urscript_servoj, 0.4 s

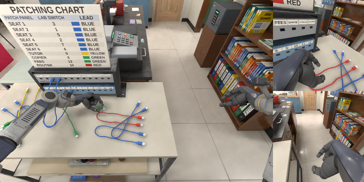R joints 76 35 -40 113 47 -90 33, 460 -367 1059, 28 45 -85, 85 -53 0, 15, tips 15 25 124, 15 68 125, 6 43 74, -10 40 66, -22 39 59. L joints 62 57 -87 66 113 -55 -19, 537 204 908, -22 -68 -70, -95 31 0, 16, tips 15 -25 125, 15 -68 126, 7 -43 75, -10 -40 66, -22 -40 59. Torso joints 632. Base. Head 0 47. Camera 114 3 1493, 68 0 -73, 0 -100 0
servoj([1.3285, 0.6083, -0.7046, 1.9761, 0.8163, -1.5794, 0.5718]) # right
rq_move(215) # right
set_thumb([0.015, 0.025, 0.124]) # right
set_index([0.015, 0.068, 0.125]) # right
set_middle([0.006, 0.043, 0.074]) # right
set_ring([-0.010, 0.040, 0.066]) # right
set_little([-0.022, 0.039, 0.059]) # right
servoj([1.0735, 0.9870, -1.5109, 1.1600, 1.9720, -0.9596, -0.3233]) # left
rq_move(214) # left
set_thumb([0.015, -0.025, 0.125]) # left
set_index([0.015, -0.068, 0.126]) # left
set_middle([0.007, -0.043, 0.075]) # left
set_ring([-0.010, -0.040, 0.066]) # left
set_little([-0.022, -0.040, 0.059]) # left
set_torso([0.632])
set_base([0.000, 0.000, 0.0000])
set_head([-0.0006, 0.8203])

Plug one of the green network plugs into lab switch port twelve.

servoj([1.3427, 0.6055, -0.6957, 1.9648, 0.8308, -1.5776, 0.5521]) # right
set_thumb([0.016, 0.025, 0.124]) # right
set_index([0.015, 0.067, 0.125]) # right
set_little([-0.021, 0.039, 0.059]) # right
servoj([1.0788, 0.9899, -1.5215, 1.1871, 1.9598, -0.9449, -0.3019]) # left
rq_move(215) # left
set_index([0.015, -0.068, 0.125]) # left
set_middle([0.007, -0.043, 0.074]) # left
set_little([-0.021, -0.040, 0.060]) # left
set_base([0.016, 0.053, 0.0000])
set_head([-0.0035, 0.8187])
